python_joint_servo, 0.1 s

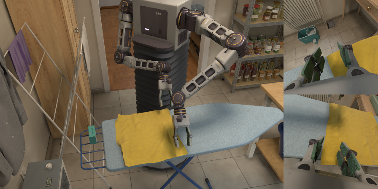R joints 24 -1 -78 99 -7 -71 -135, 374 276 950, 54 45 -71, 63 -77 0, 51. L joints 90 68 -124 101 -148 57 106, 603 518 950, 50 44 -74, 67 -74 1, 52. Torso joints 493. Camera 1422 896 1917, -64 -49 -59, -59 81 -3
right.servo_j([0.411, -0.010, -1.367, 1.736, -0.131, -1.240, -2.348])
right.gripper.move(0.051)
left.servo_j([1.572, 1.190, -2.172, 1.756, -2.587, 0.996, 1.856])
left.gripper.move(0.052)
torso.move(0.493)

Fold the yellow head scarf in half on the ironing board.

right.servo_j([0.408, -0.015, -1.377, 1.730, -0.134, -1.232, -2.346])
left.servo_j([1.569, 1.206, -2.173, 1.765, -2.595, 0.996, 1.853])
